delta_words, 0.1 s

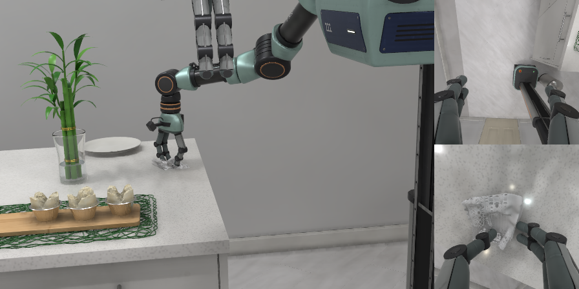R -155 487 1716, -4 100 4, -71 -6 71, 32, tips 0 -25 145, 12 24 147, -12 24 147. L -13 81 739, 0 100 0, -12 0 99, 126, tips 0 75 145, 12 -74 147, -12 -74 147. Camera 1415, -1 25 97, 100 4 0

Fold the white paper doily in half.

R right 1 tipaway 5 tipleft 5 open 2t500498500i500501500m500500500 L right 1
